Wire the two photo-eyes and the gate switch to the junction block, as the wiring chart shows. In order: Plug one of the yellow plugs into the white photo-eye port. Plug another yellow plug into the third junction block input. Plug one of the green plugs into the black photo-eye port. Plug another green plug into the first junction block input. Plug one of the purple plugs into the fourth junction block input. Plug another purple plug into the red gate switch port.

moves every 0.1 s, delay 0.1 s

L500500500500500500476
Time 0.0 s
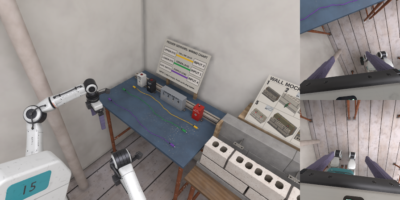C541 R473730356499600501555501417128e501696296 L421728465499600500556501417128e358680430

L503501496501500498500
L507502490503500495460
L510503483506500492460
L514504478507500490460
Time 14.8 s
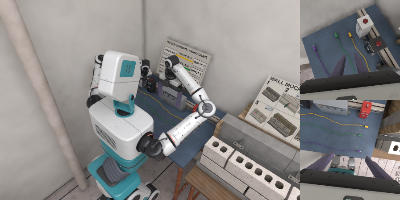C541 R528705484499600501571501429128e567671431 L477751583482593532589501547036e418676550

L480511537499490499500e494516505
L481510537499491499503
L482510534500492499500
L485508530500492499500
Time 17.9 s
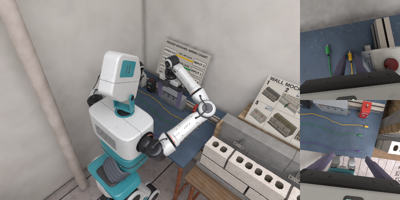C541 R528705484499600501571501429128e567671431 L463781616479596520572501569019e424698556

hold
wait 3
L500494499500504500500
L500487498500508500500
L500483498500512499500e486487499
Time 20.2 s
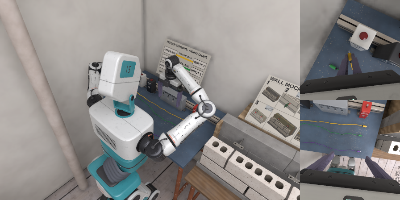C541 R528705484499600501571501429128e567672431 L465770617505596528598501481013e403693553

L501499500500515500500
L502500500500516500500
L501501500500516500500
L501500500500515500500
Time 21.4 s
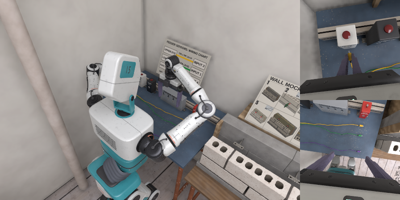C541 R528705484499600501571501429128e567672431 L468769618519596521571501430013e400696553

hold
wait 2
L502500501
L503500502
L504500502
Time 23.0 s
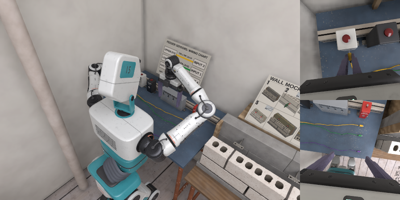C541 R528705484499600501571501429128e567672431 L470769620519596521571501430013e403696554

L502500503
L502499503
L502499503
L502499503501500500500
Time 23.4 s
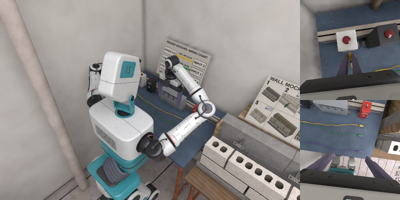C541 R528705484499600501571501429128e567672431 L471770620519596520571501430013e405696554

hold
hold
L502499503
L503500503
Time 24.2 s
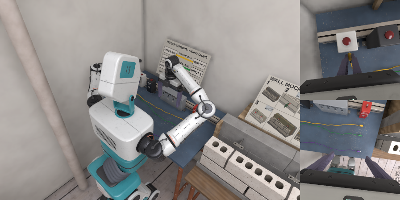C541 R528705484499600501571501429128e567672431 L471769621518596520571501430013e406696554

hold
hold
L505500505
L505500506
L506500506
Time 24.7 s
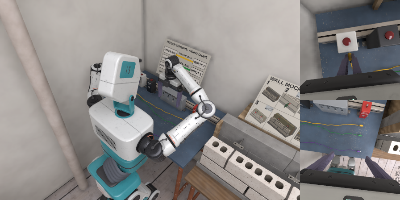C541 R528705484499600501571501429128e567672431 L472769621518596520571501429013e407696554

L505500505
hold
hold
L504499505
L505499505
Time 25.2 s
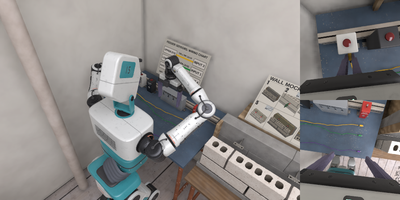C541 R528705484499600501571501429128e567672431 L472770622518596520571501430013e408696555

L505499506
L506499506
hold
hold
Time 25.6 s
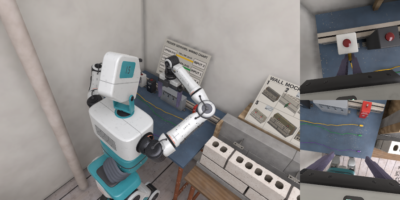C541 R528705484499600501571501429128e567672431 L472769622518596519571501429013e408696555

L505500505
L504500504
L502500503
L501500501
L501500500
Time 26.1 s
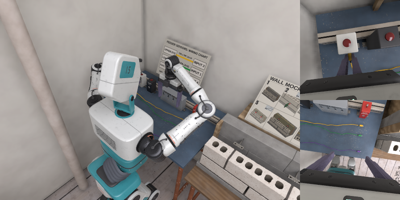C541 R528705484499600501571501429128e567672431 L472769622518596520571501430013e407696555

L500499499
hold
hold
hold
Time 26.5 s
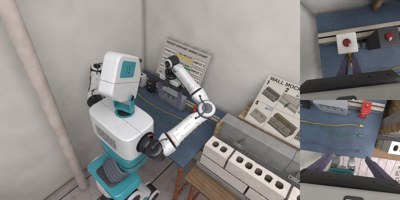C541 R528705484499600501571501429128e567672431 L472770622519596521571501430013e406696554

L499499499
L498499498
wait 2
L498499498499500500521
hold
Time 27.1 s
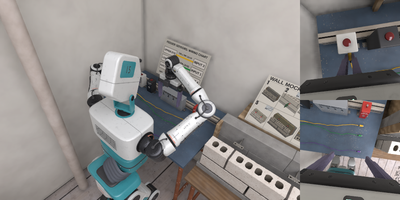C541 R528705485499600501571501429128e567672431 L472770622519596521571501430013e406696554

hold
L498499498500500501500
hold
L500501500
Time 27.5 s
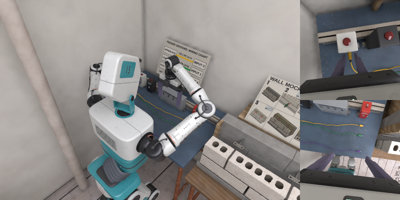C541 R528705484499600501571501429128e567672431 L472769621519596521571501430034e405696554

hold
hold
R504505502500504499491e501495495 L499489499
R508510504500508498482e501491491 L498479498
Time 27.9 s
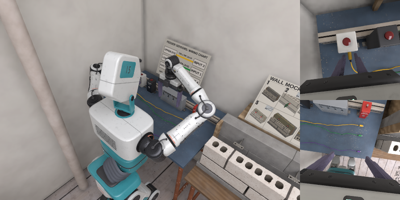C541 R528705485499600501570501429128e567672431 L472769621519596521571501430034e405696554

R511513504500511498500e501491490 L497478497500497499500
R514516506500513497473e501492490 L495484497500493499500
R515518507500515497500e500492492 L494491497500489500500
R515518507501515497491e499493493 L493496497500486500500
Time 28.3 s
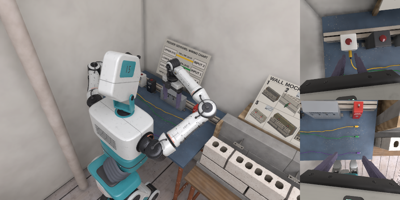C541 R534712487503600500556498417101e567668427 L470760620518596523576501435034e403693553

R515518507501515497500 L494497498500484500500
R515518507500514497491 L493498498500484500500
R515518507500514497500 L493499497500484500500
R515518508501515496491 L492499497500484500500
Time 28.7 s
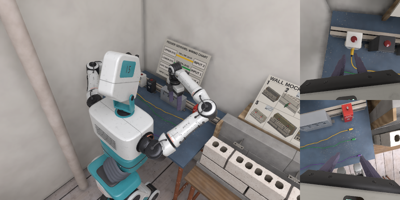C541 R539719489507600499539497408083e567667426 L467759619513596526588501452034e401691553

R515518507501515496500 L492498497500484500500e499494499
R515518507500514497491 L491498497499484500500
R515518507500514497500 L491498497499485500500
R515518506500515497491 L491499496500485501500
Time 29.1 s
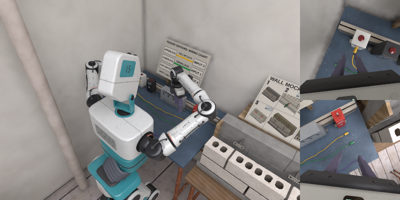C541 R546728493512599497514495401065e568669428 L463759617506596528598501478034e400690552

R514517507501515497500 L491499496500484500500
R514518507501514497492 L490499496500484500500
R515518507500514496500e497503507 L489499496500484500500
R515518506500515496491 L489499496500484500500
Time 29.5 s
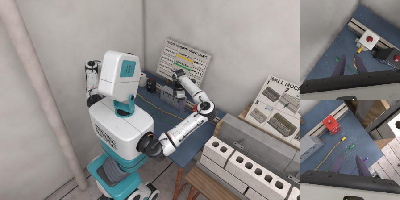C541 R553736496516599494491495400048e568672431 L458758614499596529600501502034e399689552

R514517507500514497500 L489499496499484500500
R514518507500514497495 L489499496499484500500
R514518506501515497500 L488500496500485500500e500496499
R514518506501515496500 L487500496500485500500
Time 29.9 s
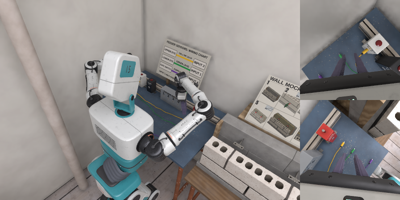C541 R559744499519598490469496405034e567675435 L454758612492596527597500526034e399689552

R514518506500514496500 L487499495500484500500
R514518507500514497500 L487500496499484500500
R514518507501514497500 L487500496499484500500
R515517506501514496500 L486500496500484501500
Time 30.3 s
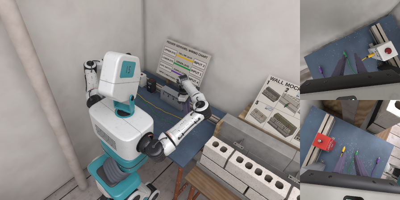C541 R565752502521597485448498414034e566679439 L448758610486596524587501549034e397688551

R513516506500513497500 L486500496500486501500
R511515505500512497500 L488501496500488500500
R508512504500509498500 L491500497500490500500
R506507503501506498500 L493500498500493500500
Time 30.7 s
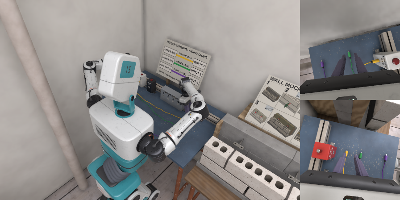C541 R570759505522596481433501426034e564684443 L442758608481596521576501565034e396689551

R504504501501503499500 L496500499500496500500
hold
R500500500
hold
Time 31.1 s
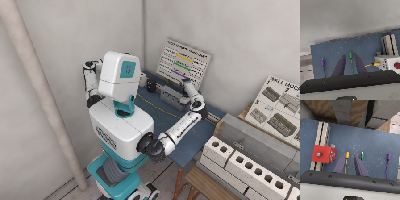C541 R572760505522596481430502429034e564686444 L441758607480596520572501569034e396689550

hold
hold
R502508502
R504516503
R505524504
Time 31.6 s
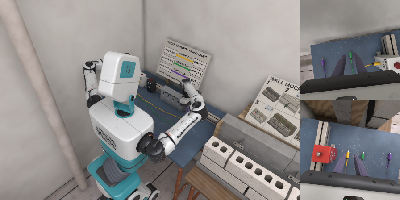C541 R572762505522596481430502429034e564686445 L441758607480596520572501569034e396689551

R504529504500499500500
R502532503
R502530501
R501523500
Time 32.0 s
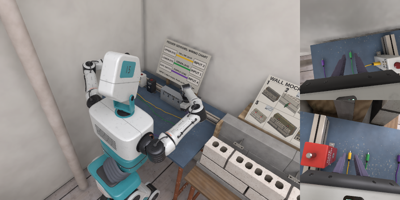C541 R573775507522596481431502428034e563693447 L441758607480596520572501569034e396689551

R500516500
R500508500
hold
hold
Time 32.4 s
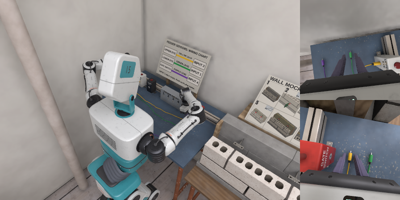C541 R574781507522596481431502428034e563697448 L441758607480596520572501569034e396689551

R500501500
R500502500500500500466
hold
hold
hold
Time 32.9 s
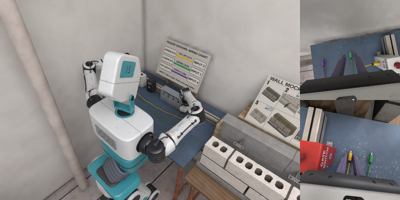C541 R574781507522596481431502428022e563697448 L441758607480596520572501569034e396689551

hold
hold
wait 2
R500495500500496500500e500493500
R499489500500492500500
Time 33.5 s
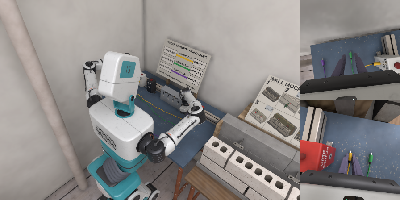C541 R574781507522596481431502427014e564697448 L441758607480596520572501569034e396689551

R497483501500488500500
R496481501500485500500
R495483502500484500500
R495487503500484500500
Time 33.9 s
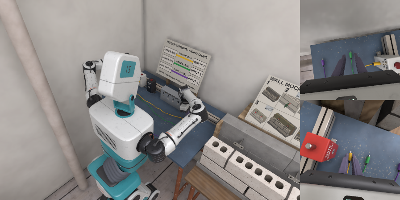C541 R573775507525596486444502417014e565692446 L441758607480596520572501569034e396689551

R493489504500484500500
R491490505500484500500
R490491507501484500500
R488492509501484500500
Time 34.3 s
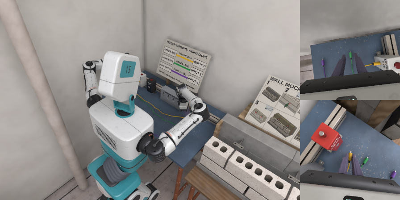C541 R569769509529596494469503405014e566688443 L441758607480596520572501569034e396689551

R487493510501484500500
R486494512501484500500
R486495513501484500500
R486495514501484500500
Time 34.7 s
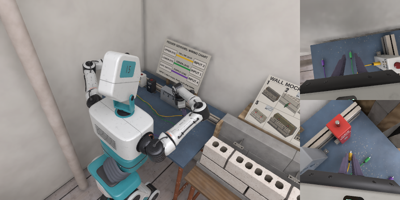C541 R563767514529596502494504400014e565686443 L441758607480596520572501569034e396689551

R486495515501484500500
R485496516501484500500
R485498517501484500500
R486500518501484500500
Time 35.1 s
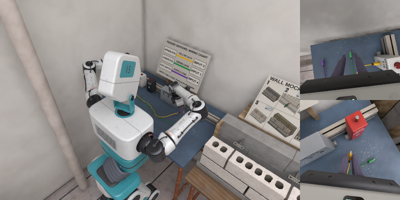C541 R557765520528595511518505402014e563685445 L441758607480596520572501569034e396689551

R485501520501484501500
R484502523501484501500
R482504526502484501500
R481505528502484501500
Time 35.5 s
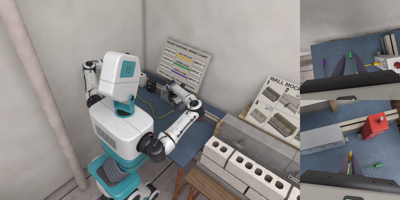C541 R551765530523596518542507409014e560687449 L441758607480596520572501569034e396689551

R480506529502484500500
R480507528502485500500
R483506525501486501500
R487505522501488501500
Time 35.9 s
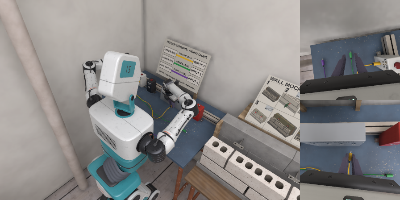C541 R542768542518595525562509422014e554692455 L441758607480596520572501569034e396689551

R492504518501492500500
R497504513501495500500
R499502507
hold
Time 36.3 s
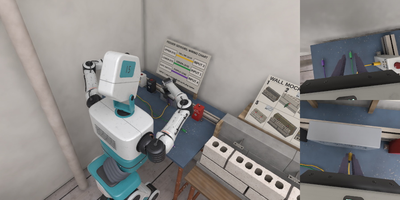C541 R540770549514595527570510429014e549696460 L441758607480596520572501569034e396689551

hold
hold
hold
R501499501
R502498503
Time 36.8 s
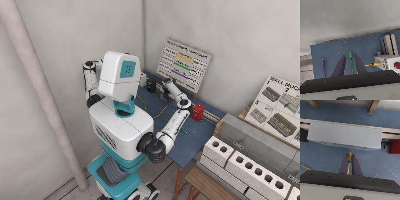C541 R539770549514595527570510429014e549696460 L441758607480596520572501569034e396689551

R502499503500499500500
R502499503
R503500503
R503500502
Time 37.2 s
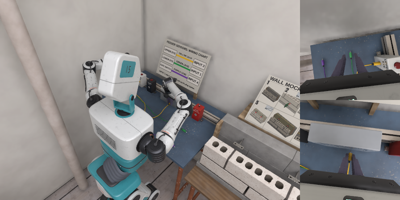C541 R540769550514595527571510430014e548696461 L441758607480596520572501569034e396689551

hold
hold
hold
R501500501
R501500502
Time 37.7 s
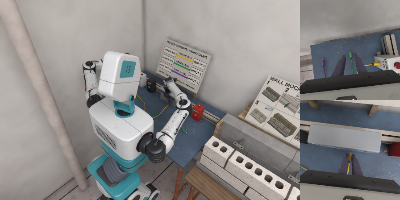C541 R541769551514595527571510430014e548697461 L441758607480596520572501569034e396689551

R501500503499500500500
R503500503
R504499504
R504499504
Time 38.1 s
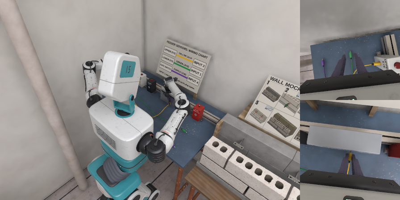C541 R542770552513596526570509430014e546697462 L441758607480596520572501569034e396689551

R505499505
R505499506
R506499506
R507499507
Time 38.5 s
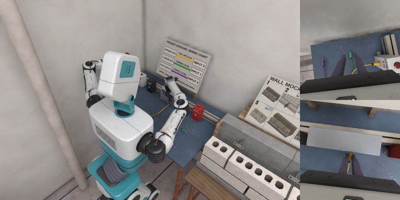C541 R542770552513596525570509430014e545698463 L441758607480596520572501569034e396689551

hold
R505499505
hold
hold
R503499503
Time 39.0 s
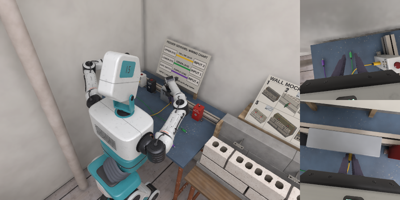C541 R543770553513596525570509430014e544699463 L441758607480596520572501569034e396689551

R502499502
R501499501
R500499500
R499499499
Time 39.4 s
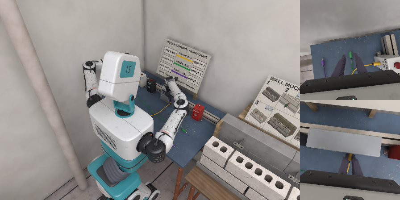C541 R543770553513596526570509430014e545698463 L441758607480596520572501569034e396689551

R498499498
hold
hold
R498499498500500500521
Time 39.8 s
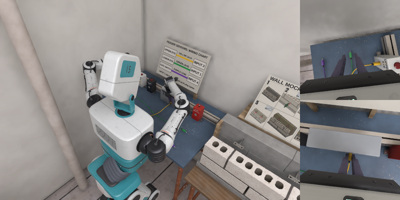C541 R543770553514595527571510430014e546698462 L441758608480596520572501569034e396689551

hold
hold
hold
hold
